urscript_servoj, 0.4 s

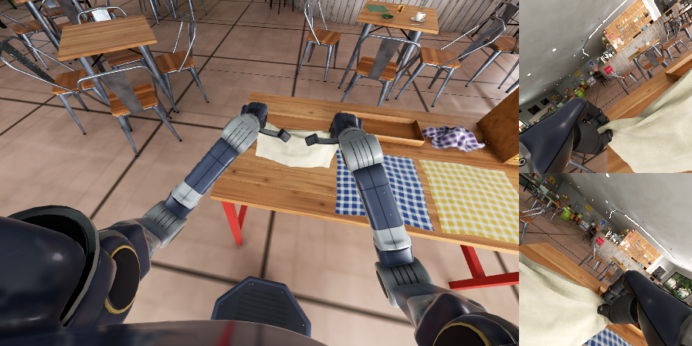R joints 24 34 -47 102 -4 -67 31, 611 -127 219, 46 0 -89, 89 0 46, 0, tips 15 41 125, 22 52 126, 4 49 126, -13 46 122, -28 49 110. L joints 24 37 -52 100 -5 -68 36, 612 110 218, 45 0 -89, -89 0 -45, 0, tips 18 -45 122, 21 -59 126, 4 -53 124, -12 -51 122, -27 -53 110. Torso joints 590. Base. Head 12 54. Camera 105 15 661, 57 12 -81, 20 -98 0
servoj([0.4164, 0.5978, -0.8169, 1.7735, -0.0769, -1.1719, 0.5389]) # right
rq_move(255) # right
set_thumb([0.015, 0.041, 0.125]) # right
set_index([0.022, 0.052, 0.126]) # right
set_middle([0.004, 0.049, 0.126]) # right
set_ring([-0.013, 0.046, 0.122]) # right
set_little([-0.028, 0.049, 0.110]) # right
servoj([0.4160, 0.6494, -0.8990, 1.7505, -0.0853, -1.1936, 0.6310]) # left
rq_move(255) # left
set_thumb([0.018, -0.045, 0.122]) # left
set_index([0.021, -0.059, 0.126]) # left
set_middle([0.004, -0.053, 0.124]) # left
set_ring([-0.012, -0.051, 0.122]) # left
set_little([-0.027, -0.053, 0.110]) # left
set_torso([0.590])
set_base([0.000, 0.000, 0.0000])
set_head([0.2011, 0.9493])

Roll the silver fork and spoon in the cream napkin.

rq_move(254) # right
set_thumb([0.020, 0.078, 0.106]) # right
set_index([0.019, 0.031, 0.116]) # right
set_middle([0.005, 0.039, 0.120]) # right
set_ring([-0.013, 0.047, 0.122]) # right
set_thumb([0.017, -0.053, 0.119]) # left
set_index([0.020, -0.048, 0.122]) # left
set_middle([0.004, -0.052, 0.123]) # left
set_base([0.000, 0.000, -0.0001])
set_head([0.1987, 0.9490])
